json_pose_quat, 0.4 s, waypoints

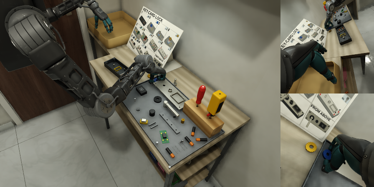R 579 -177 4, 0 0 -100, 100 0 0, 25, tips 16 19 107, 16 74 107, 6 44 73, -10 41 65. L 474 336 153, 0 -1 -100, -42 91 -1, 96, tips 15 12 123, 21 -106 124, 4 -106 125, -13 -107 122. Base. Camera 33 -870 783, 37 60 -71, 85 -53 -1
{"right": {"position": [0.579, -0.177, 0.004], "rotation": [0.001, -0.708, -0.706, 0.000], "gripper": 0.025, "thumb": [0.016, 0.019, 0.107], "index": [0.016, 0.074, 0.107], "middle": [0.006, 0.044, 0.073], "ring": [-0.010, 0.041, 0.065]}, "left": {"position": [0.474, 0.336, 0.153], "rotation": [0.001, -0.216, 0.976, -0.005], "gripper": 0.096, "thumb": [0.015, 0.012, 0.123], "index": [0.021, -0.106, 0.124], "middle": [0.004, -0.106, 0.125], "ring": [-0.013, -0.107, 0.122]}, "base": [0.000, 0.000, 0.000]}

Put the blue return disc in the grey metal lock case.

{"right": {"position": [0.579, -0.176, 0.004], "gripper": 0.029, "thumb": [0.016, 0.016, 0.106], "index": [0.016, 0.077, 0.107], "middle": [0.006, 0.044, 0.074], "ring": [-0.010, 0.040, 0.066]}, "left": {"position": [0.473, 0.335, 0.153]}}
